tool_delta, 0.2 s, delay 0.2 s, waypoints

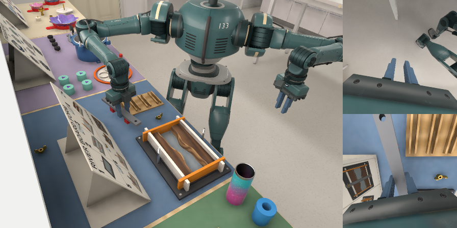R -166 659 779, 2 100 0, 70 -1 71, 27. L 445 564 728, 0 100 0, -38 0 92, 22. Base. Camera 733, 3 65 76, 100 -5 0

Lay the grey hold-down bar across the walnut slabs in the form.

R367544464499499426473 L500500500500501499500 B500500500
